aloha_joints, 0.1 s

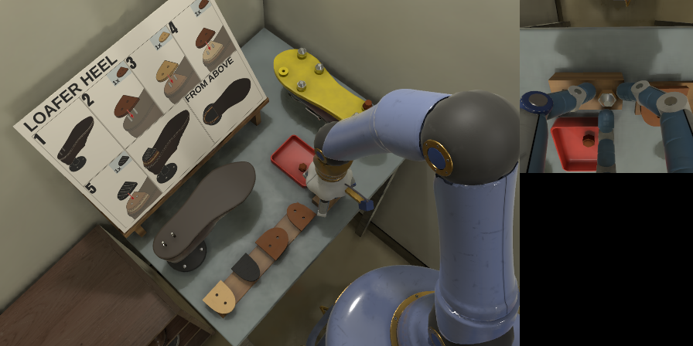R joints 25 24 9 131 -9 25 -68, 386 -99 37, 0 0 -100, 51 86 0, 26, tips 0 -21 146, 18 10 147, -19 10 147. Torso joints 514. Base. Camera 206 227 1008, 30 -26 -92, -74 -68 -5
[0.435, 0.425, 0.157, 2.286, -0.151, 0.439, -1.185, 0.19, 0.000, -0.021, 0.146, 0.018, 0.010, 0.147, -0.019, 0.010, 0.147, 0.514, 0.000, 0.000, 0.000]

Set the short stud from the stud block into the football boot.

[0.434, 0.426, 0.156, 2.286, -0.152, 0.439, -1.185, 0.12, 0.000, -0.016, 0.146, 0.014, 0.009, 0.147, -0.015, 0.009, 0.147, 0.514, 0.000, 0.000, 0.000]
